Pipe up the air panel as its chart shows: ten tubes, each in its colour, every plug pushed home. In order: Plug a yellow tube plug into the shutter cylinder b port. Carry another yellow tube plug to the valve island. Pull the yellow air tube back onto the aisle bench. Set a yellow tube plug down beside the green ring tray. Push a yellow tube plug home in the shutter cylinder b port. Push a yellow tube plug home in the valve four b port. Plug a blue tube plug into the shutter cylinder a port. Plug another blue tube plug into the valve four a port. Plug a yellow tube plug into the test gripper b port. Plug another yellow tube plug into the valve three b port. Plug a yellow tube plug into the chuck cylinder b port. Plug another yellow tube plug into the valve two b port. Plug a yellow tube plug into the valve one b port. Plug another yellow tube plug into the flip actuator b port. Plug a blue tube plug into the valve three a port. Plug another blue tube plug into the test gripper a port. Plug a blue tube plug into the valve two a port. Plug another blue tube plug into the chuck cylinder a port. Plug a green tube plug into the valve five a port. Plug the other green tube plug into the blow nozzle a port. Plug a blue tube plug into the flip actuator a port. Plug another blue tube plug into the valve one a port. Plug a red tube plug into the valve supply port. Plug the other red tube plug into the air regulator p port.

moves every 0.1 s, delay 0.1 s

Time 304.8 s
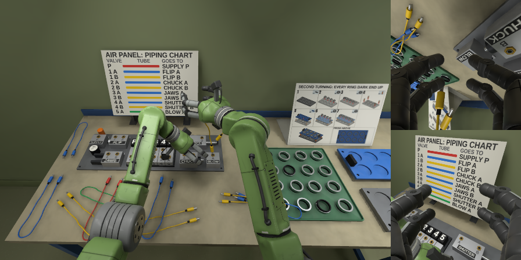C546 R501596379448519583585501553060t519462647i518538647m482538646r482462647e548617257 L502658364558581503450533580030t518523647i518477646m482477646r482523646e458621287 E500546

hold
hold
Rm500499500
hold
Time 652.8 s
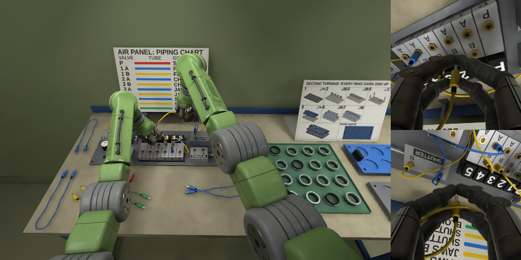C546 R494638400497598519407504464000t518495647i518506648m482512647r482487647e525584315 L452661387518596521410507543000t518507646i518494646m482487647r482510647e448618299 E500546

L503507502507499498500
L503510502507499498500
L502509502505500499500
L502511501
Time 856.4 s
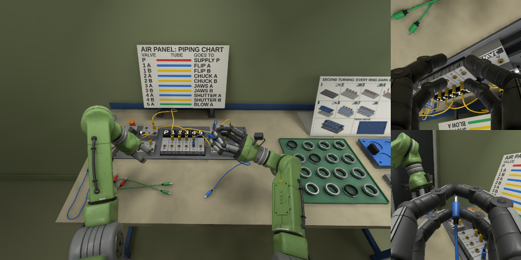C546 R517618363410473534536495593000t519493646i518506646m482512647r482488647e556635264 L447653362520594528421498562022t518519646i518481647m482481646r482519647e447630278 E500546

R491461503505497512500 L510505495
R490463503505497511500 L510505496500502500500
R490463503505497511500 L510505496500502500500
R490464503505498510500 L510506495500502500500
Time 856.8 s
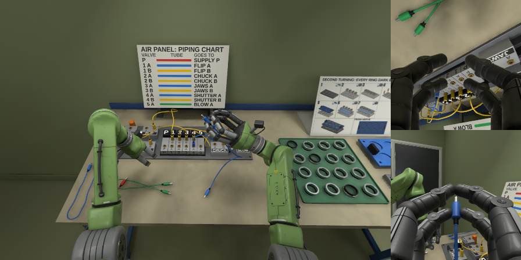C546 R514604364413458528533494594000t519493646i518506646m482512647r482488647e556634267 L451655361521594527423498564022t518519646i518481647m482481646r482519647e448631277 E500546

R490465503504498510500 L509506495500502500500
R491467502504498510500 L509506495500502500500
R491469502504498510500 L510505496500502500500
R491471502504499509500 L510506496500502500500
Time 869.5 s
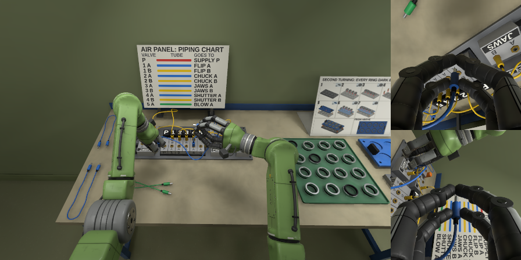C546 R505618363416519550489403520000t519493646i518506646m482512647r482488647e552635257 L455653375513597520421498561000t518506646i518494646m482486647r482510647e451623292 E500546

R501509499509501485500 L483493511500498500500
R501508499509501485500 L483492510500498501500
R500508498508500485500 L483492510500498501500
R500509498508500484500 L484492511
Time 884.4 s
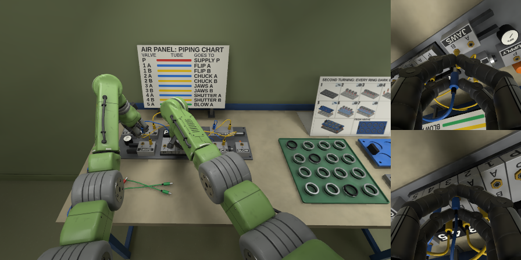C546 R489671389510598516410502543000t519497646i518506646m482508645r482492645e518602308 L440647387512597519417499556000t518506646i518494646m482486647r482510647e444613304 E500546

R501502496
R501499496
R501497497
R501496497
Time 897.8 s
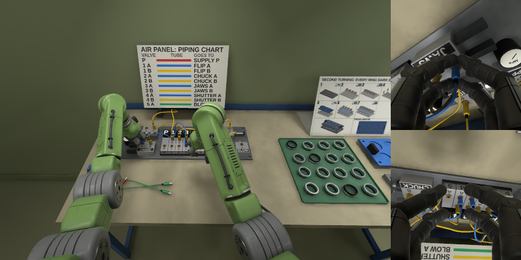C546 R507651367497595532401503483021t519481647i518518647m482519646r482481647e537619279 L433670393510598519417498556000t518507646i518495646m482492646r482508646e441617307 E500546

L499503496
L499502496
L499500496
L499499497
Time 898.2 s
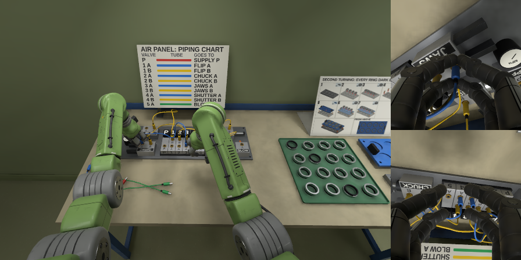C546 R507651366497595532401503483021t519481647i518518647m482519646r482481647e537619278 L433669393510598518417498556000t518507646i518495646m482492646r482508646e441617307 E500546

L499497497
L499495497
Lt500494497i500509495m500511495r500489495
Lt500493497i500511495m500512495r500488495
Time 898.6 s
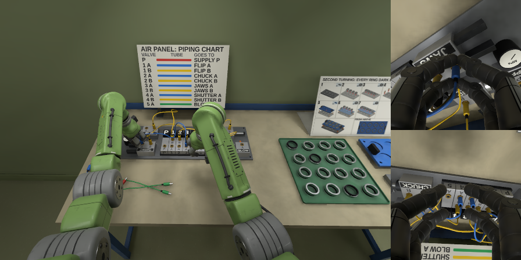C546 R507651366497595532401503483021t519481647i518518647m482519646r482481647e537619278 L433669392510598517417499556000t518507646i518495646m482492647r482508647e442616306 E500546

Lt500492496i500512494m500514494r500487494
L500497498t500491496i500513494m500515493r500485493
Lt500490495i500514493m500516492r500484492
Lt500489495i500516492m500517491r500483491
L500498498
L500499498t500494497i500509495m500511494r500489494
Lt500504499i500497499m500499498r500500498
Lt500510501i500488501m500491500r500509500
Lt500510501i500487501m500490500r500510500
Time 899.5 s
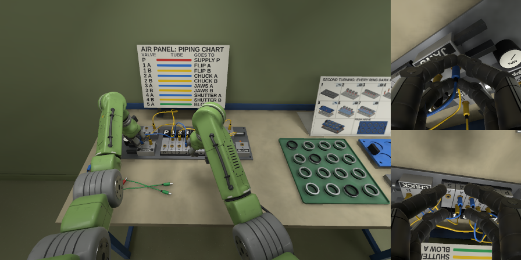C546 R507651366497595532401503483021t519481647i518518647m482519646r482481647e537619278 L433669392509598516417499556000t518509645i518494645m482491646r482509646e442616307 E500546

Lm500490501r500509501
Lm500496500r500504500
Lm500499500r500501500
hold
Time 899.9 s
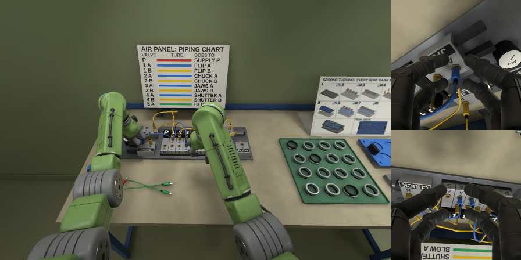C546 R507651366497595532401503483021t519481647i518518647m482519646r482481647e537619278 L433669392509598516417499556019t518518647i518482647m482482646r482518646e442617307 E500546

hold
L498496496501500499500
L496494492503500499500
L494491488503500498500
L493489486502499498500
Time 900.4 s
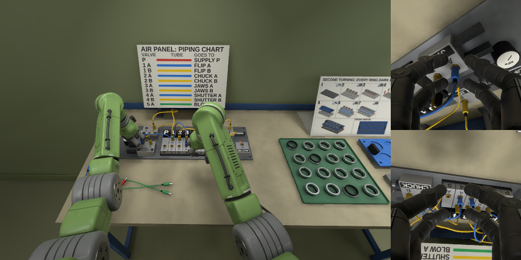C546 R507651366497595532401503483021t519481647i518518647m482519646r482481647e537619278 L432667390510598519417498556019t518518647i518482647m482482646r482518646e441618305 E500546

L492487487501498498500
L493487488500497498500
R501499499 L494486490500496498500e495501497
L495486490500495497500t500499500i500501500
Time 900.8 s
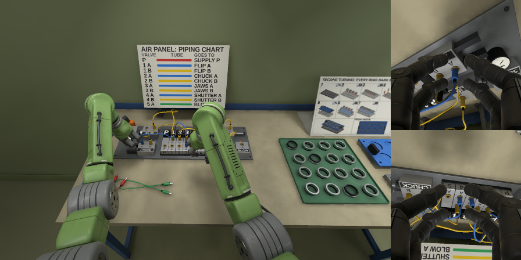C546 R507651366497595532401503483021t519481647i518518647m482519646r482481647e537619278 L429662385513597521415500553019t518518647i518482647m482482646r482518646e440620301 E500546

L497484491500494497500m500501500r500499500
L499483491499493496500
L503483492500493495500
L507485493500493494500
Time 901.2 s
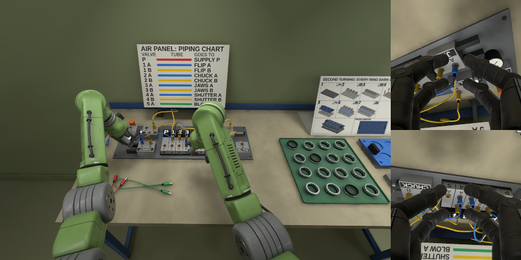C546 R507651366497595532401503483021t519481647i518518647m482519646r482481647e537619278 L428655381516596523410505544018t518517647i518483647m482483646r482517646e438619298 E500546

L511486495501493493500
L512488496501494493500
L511491497501496494500
L509494498501497496500
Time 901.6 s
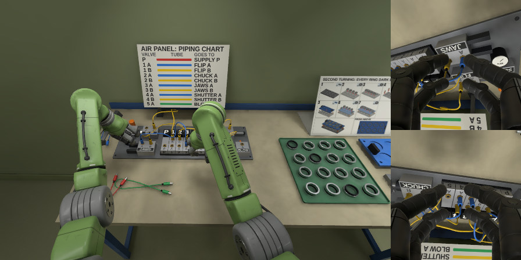C546 R507651366497595532401503483021t519481647i518518647m482519646r482481647e537619279 L432650380523594526408513536018t518517647i518483647m482483646r482517646e438619295 E500546

L505497498500498498500
hold
hold
L501499499
B499501500
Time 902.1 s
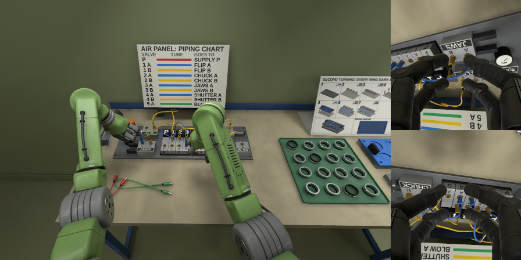C546 R507651366497595532401503483021t519481647i518518647m482519646r482481647e537619278 L434650380524593526407514534018t518517647i518483647m482483646r482517646e439619295 E500546

B497506500
B494516500
B491528500
B487538500
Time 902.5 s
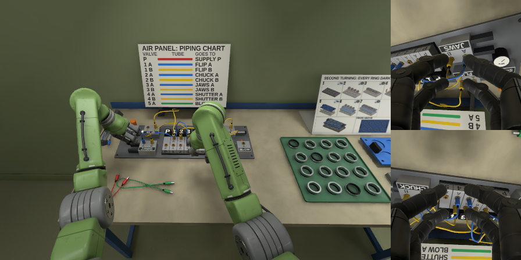C546 R506651366497595531401502483021t519481647i518518647m482519646r482481647e536619278 L433650379523594526407514534018t518517647i518483647m482483646r482517646e437619295 E500546

B484547500
B481553500
B480557500
B480558500
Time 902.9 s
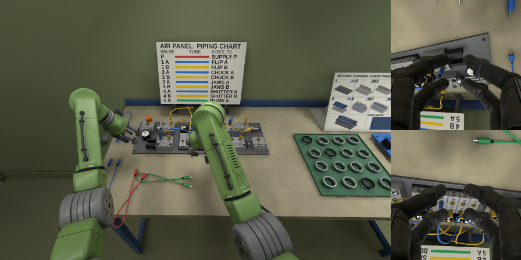C546 R507651366497595532401503483021t519481647i518518647m482519646r482481647e540619279 L433650379524593526407514534018t518517647i518483647m482483646r482517646e442619296 E500546

B481556500
B482551500
B484544500
B488535500
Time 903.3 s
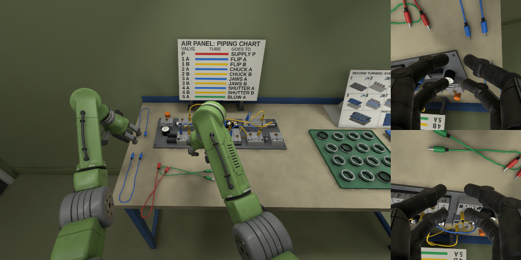C546 R508651366498595532401503483021t519481647i518518647m482519646r482481647e541619280 L434650380524593526407514535018t518517647i518483647m482483646r482517646e442619296 E500546

B492525500
B496513500
hold
hold
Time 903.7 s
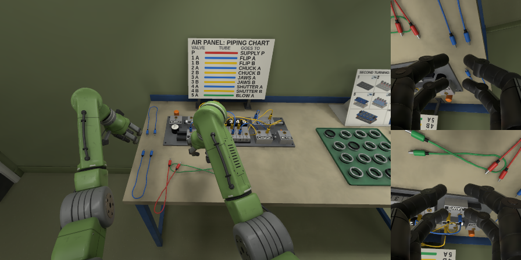C546 R509651367498595532401503483021t519481647i518518647m482519646r482481647e540619279 L435650380524593526407515535018t518517647i518483647m482483646r482517646e441619296 E500546

hold
hold
hold
hold
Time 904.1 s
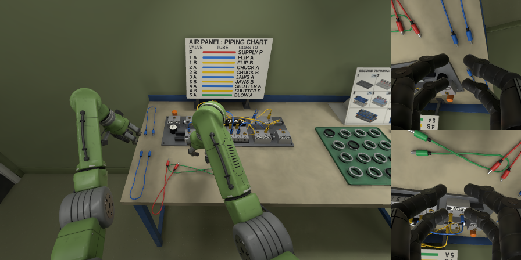C546 R507651366497595532401502483021t519481647i518518647m482519646r482481647e536619278 L433650380524594526407514534018t518517647i518483647m482483646r482517646e438619295 E500546

hold
hold
hold
L503499500499497499500
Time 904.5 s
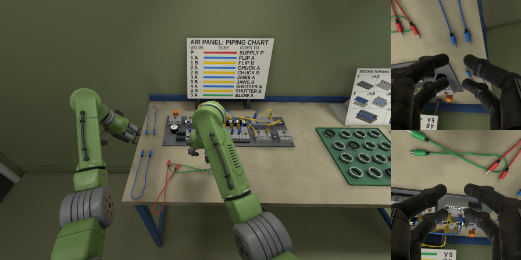C546 R507651366497595532401503483021t519481647i518518647m482519646r482481647e537619279 L434650380524593526407514535018t518517647i518483647m482483646r482517646e439619295 E500546

L503500500499494497500
L503500500498490495500
L503501501497487493500
L504501502496486492500
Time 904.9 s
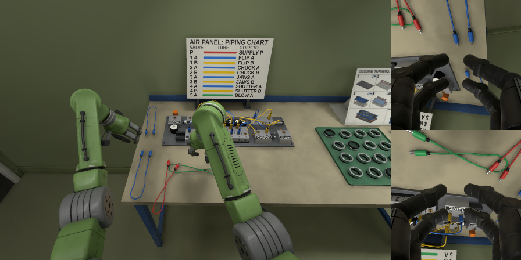C546 R507651366497595532401503483021t519481647i518518647m482519646r482481647e537619278 L435650380526593526405520524018t518517647i518483647m482483646r482517646e439619295 E500546

L505502502496485492500
L504502502496485492500
L504502502496485492500
L504501502496485492500
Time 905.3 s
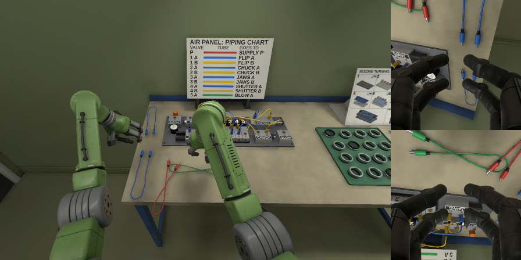C546 R507651366497595532401503483021t519481647i518518647m482519646r482481647e537619278 L437652381531591527405532502018t518517647i518483647m482483646r482517646e438618295 E500546

L504502501495485492500
L503502501495485492500
L503502501496485492500
L503502501496485492500
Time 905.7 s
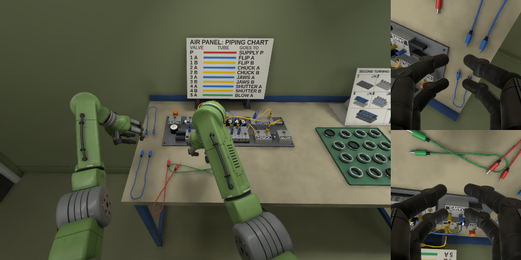C546 R507651366497595532401503483021t519481647i518518647m482519646r482481647e537619278 L439653382536589528412542479018t518517647i518483647m482483646r482517646e438618295 E500546

L503502501496485492500
L503502501495486492500
L503503500495486491500
L502502501496486491500
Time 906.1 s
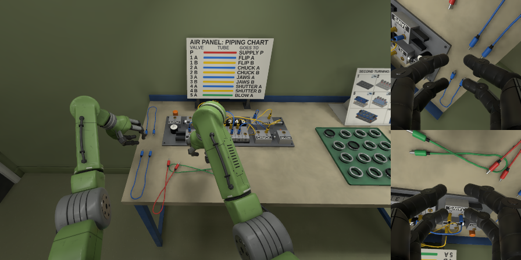C546 R507651366497595532401503483021t519481647i518518647m482519646r482481647e537619279 L441654382540587530424550458018t518517647i518483647m482483646r482517646e437618294 E500546

L502503500495486491500
L502502501495486491500
L501503500495486491500
L501503500496486491500
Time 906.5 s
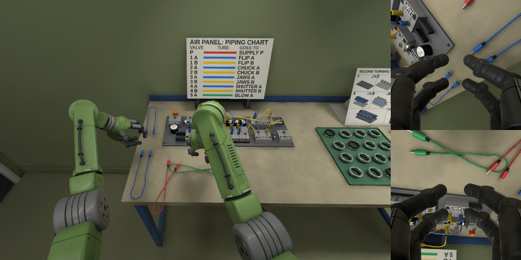C546 R507651366497595532401503483021t519481647i518518647m482519646r482481647e537619278 L443655383545583533444555438018t518517647i518483647m482483646r482517646e437618292 E500546

L501504499496486490500
L500503499496486490500
L500503500496486491500
L500503500496485491500
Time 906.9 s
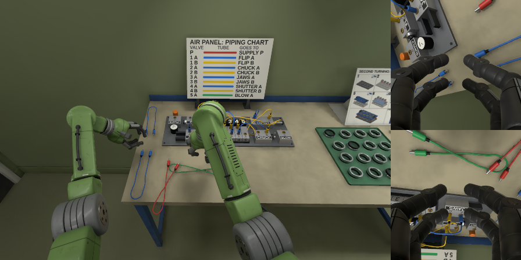C546 R507651366497595532401503483021t519481647i518518647m482519646r482481647e537619279 L443656384549579537463557427018t518517647i518483647m482483646r482517646e436620291 E500546

L500503499496485491500
L500503499497485491500
L500503499498486491500
L500504499498486491500
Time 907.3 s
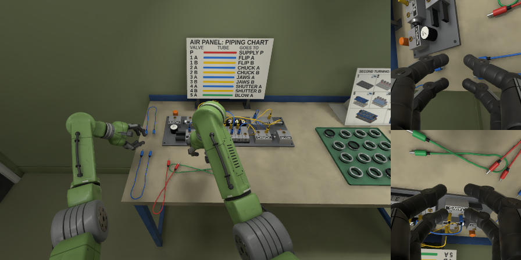C546 R507651366497595532401503483021t519481647i518518647m482519646r482481647e537619279 L444658384551574544488556418018t518517647i518483647m482483646r482517646e436622287 E500546

L501503499498485491500
L501504499498485491500
L501504498498485491500
L500504498499485491500
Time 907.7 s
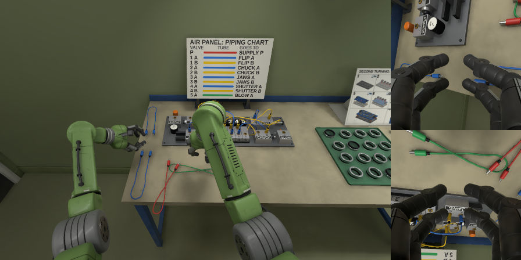C546 R507651366497595532401503483021t519481647i518518647m482519646r482481647e537619279 L444659385550569552513553416018t518517647i518483647m482483646r482517646e438625283 E500546

L500503499499485490500
L500504499499486490500
L500504499500486490500
L500505498500485490500
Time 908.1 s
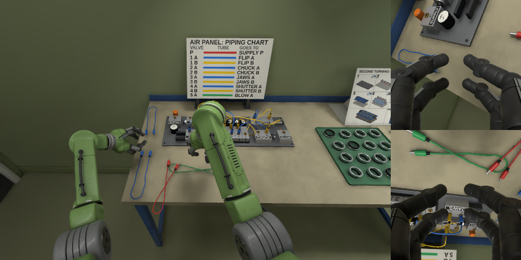C546 R507651366497595532401503483021t519481647i518518647m482519646r482481647e537619279 L444660386547564561537548421018t518517647i518483647m482483646r482517646e439628278 E500546

L500505498500485490500
L500505499500486490500
L500505499500486490500
L500506499500486489500
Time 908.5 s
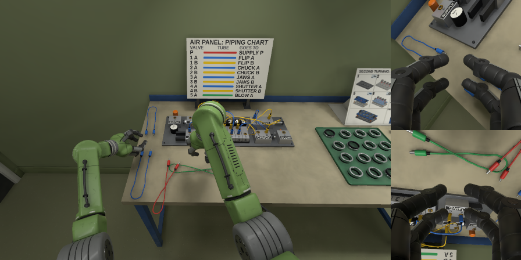C546 R507651366497595532401503483021t519481647i518518647m482519646r482481647e537619279 L444662387542557570560540431018t518517647i518483647m482483646r482517646e442631272 E500546

L500506499501486489500
L500507498501487489500
L500507498501487488500
L499508498501488488500
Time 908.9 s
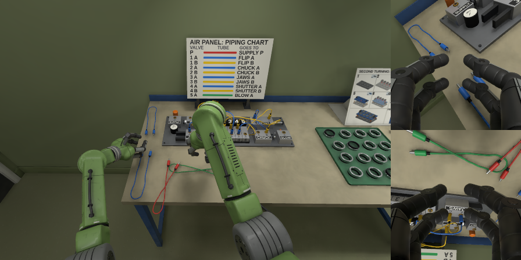C546 R507651366497595532401503483021t519481647i518518647m482519646r482481647e537619279 L443664388537551578578529444018t518517647i518483647m482483646r482517646e444634267 E500546

L499509498501488487500
L499511499501488487500
L499514499502489487500
L499515499502490487500
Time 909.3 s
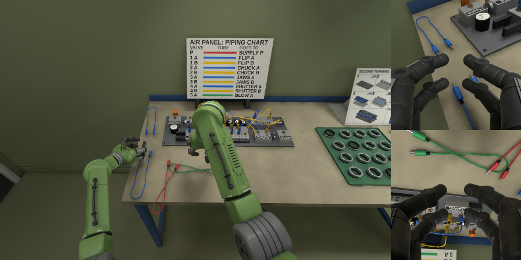C546 R507651367497595532401503483021t519481647i518518647m482519646r482481647e537619279 L442668388531543584590514459018t518517647i518483647m482483646r482517646e445636263 E500546

L499514499502491489500
L499511499501493491500
L499508499501495493500
hold
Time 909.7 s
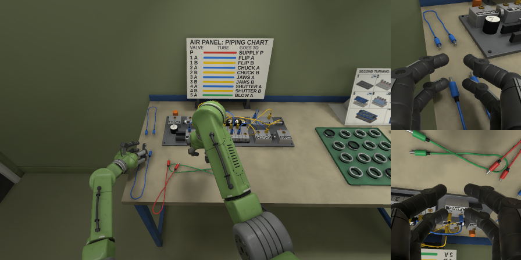C546 R507651367497595532401503483021t519481647i518518647m482519646r482481647e537619279 L441673389528537589595500470018t518517647i518483647m482483646r482517646e446639261 E500546

hold
hold
hold
L501503498501500500500
L500506498
